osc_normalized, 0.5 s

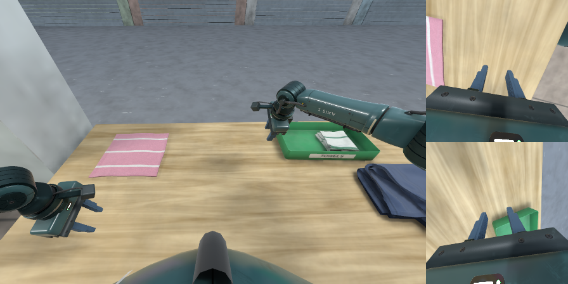R 634 -222 963, 35 1 -94, 94 -2 35, 43. L 314 324 922, 17 -15 -97, -98 -1 -18, 40. Base. Head 0 42. Camera 113 0 1382, 74 0 -67, 0 -100 0

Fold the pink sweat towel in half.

[0.000, 0.000, 0.000, 0.000, 0.000, 0.000, 0.22, 0.000, 0.000, 0.000, 0.000, 0.000, 0.000, 0.27, -0.016, 0.542, 0.001, 0.000, 0.000]
